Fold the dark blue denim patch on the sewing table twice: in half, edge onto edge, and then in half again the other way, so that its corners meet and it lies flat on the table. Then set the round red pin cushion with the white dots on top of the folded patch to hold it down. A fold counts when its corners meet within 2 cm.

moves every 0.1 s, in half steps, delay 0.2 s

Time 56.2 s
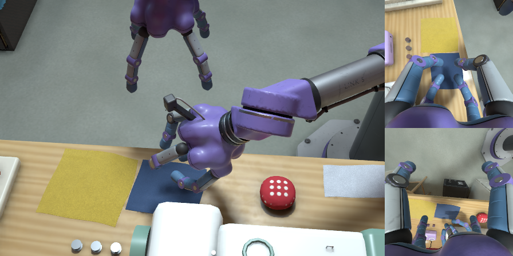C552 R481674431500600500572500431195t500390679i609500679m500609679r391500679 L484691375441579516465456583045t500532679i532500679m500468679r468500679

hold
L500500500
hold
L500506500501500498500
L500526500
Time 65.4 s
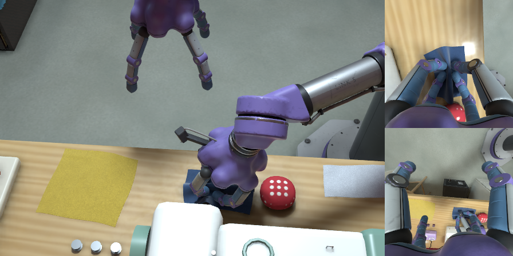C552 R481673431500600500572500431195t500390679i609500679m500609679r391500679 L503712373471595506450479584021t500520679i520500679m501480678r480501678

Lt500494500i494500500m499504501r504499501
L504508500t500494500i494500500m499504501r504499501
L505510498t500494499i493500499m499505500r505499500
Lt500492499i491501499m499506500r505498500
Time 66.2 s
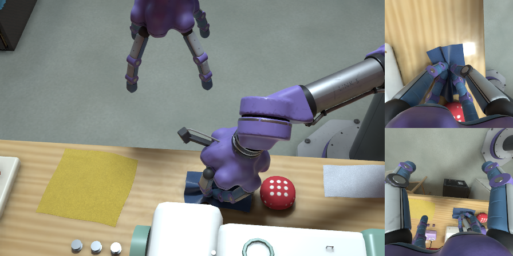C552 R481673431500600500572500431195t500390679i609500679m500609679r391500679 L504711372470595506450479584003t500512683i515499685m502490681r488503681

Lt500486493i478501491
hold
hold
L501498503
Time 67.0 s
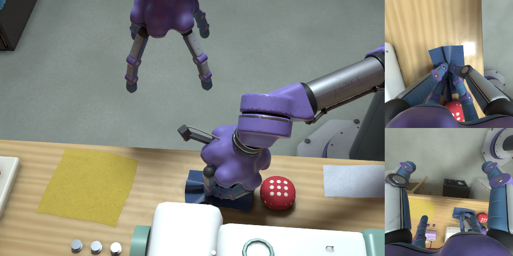C552 R480674431500600500572500431195t500390679i609500679m500609679r391500679 L505709373471595506450479584001t500511682i514498685m502490682r488502681

L496466500492538514500t500489495m498512494
L496478498489550521500t500488494i481502491m498513493r514498493
L496482498485556524500i480502490m498514492r515498492
L496484500481560526500t500487493i479502490m498516492r516498492
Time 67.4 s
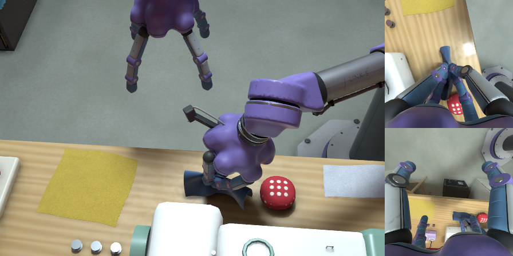C552 R481674431500600500572500431195t500390679i609500679m500609679r391500679 L504700373465593508468480593002t500511682i513498685m502490682r487502681

L493484501478562529500
L496488500472560530500
L496490498469558531500
L496492500468556530500
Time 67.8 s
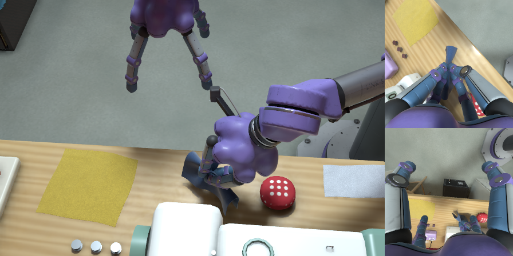C552 R480674431500600500572500431195t500390679i609500679m500609679r391500679 L502696373452587513513493599001t500510682i514498685m502490682r488502681

L496494500468554530500
L495494502466550529500
L496498500464546528500
L496502500465542527500
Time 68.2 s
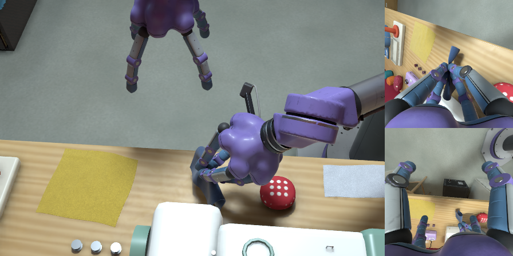C552 R480674431500600500572500431195t500390679i609500679m500609679r391500679 L501694373441579515546518587001t500510682i514498685m502490683r488502682

L498508499469536524500
L498504499480522516500
hold
Lt500489494i480502491m498514492r514497492
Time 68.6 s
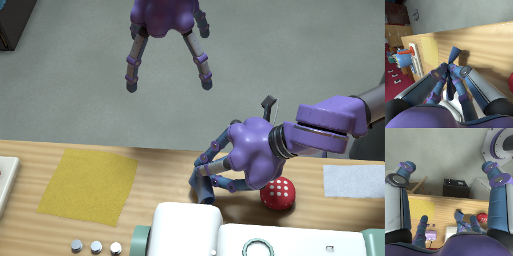C552 R481674431500600500572500431195t500390679i609500679m500609679r391500679 L500694373431570516564549559001t500510682i513498685m502489683r488503681

Lt500491495i483502492m498511494r511497494
Li484502493
Lr511498495
hold
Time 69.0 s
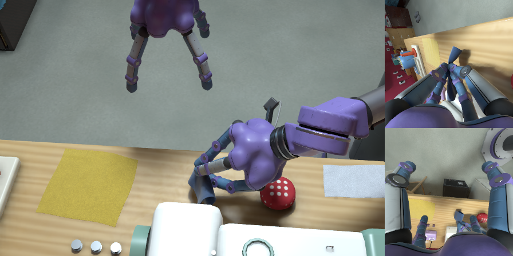C552 R481674431500600500572500431195t500390679i609500679m500609679r391500679 L500694373430569516564551558002t500510682i513498685m501489683r487502682

hold
hold
hold
hold
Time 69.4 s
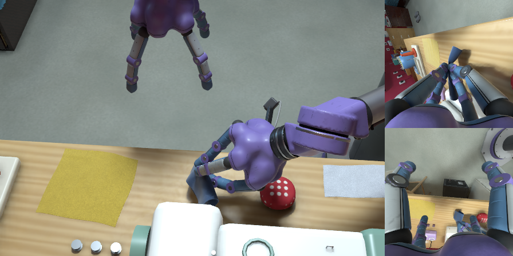C552 R480674431500600500572500431195t500390679i609500679m500609679r391500679 L500694373430569516564551558002t500510682i513498685m501489683r487502682

hold
L505516498
L512532499
L514542499
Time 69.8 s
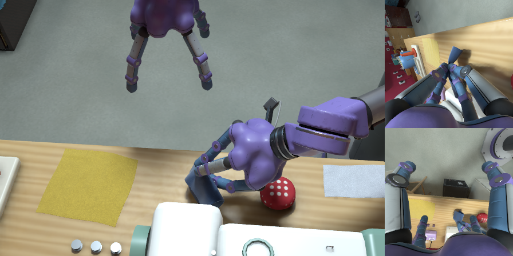C552 R481674431500600500572500431195t500390679i609500679m500609679r391500679 L500694373430569516564551558002t500510682i513498685m501489683r487502682

L514540499
L517538498
L519534499
L519526499
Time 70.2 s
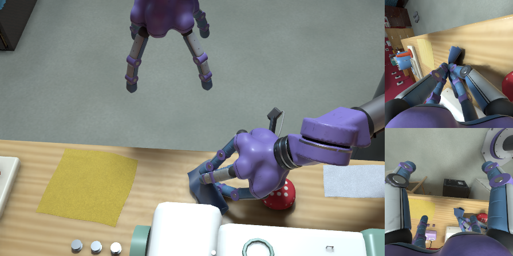C552 R480674431500600500572500431195t500390679i609500679m500609679r391500679 L503703372430570516564551558002t500510682i513498685m501489683r487502682

L522522501
L522520501
L521518500t500492496m499511495
L512510499t500503499i496502498m499499498r500498498
